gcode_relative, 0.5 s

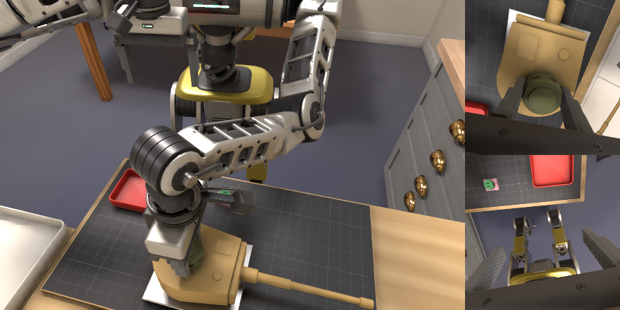R 270 -70 237, 0 0 -100, 0 -100 0, 110. L 542 23 98, 0 1 -100, 99 -11 0, 49. Base. Camera 765 119 555, -69 -8 -72, -11 99 0

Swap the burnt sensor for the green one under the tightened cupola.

T2 G91 G1 X-0.4 Y0.1 Z0.1 A-0.2 B-0.5 C16.5 S43.7
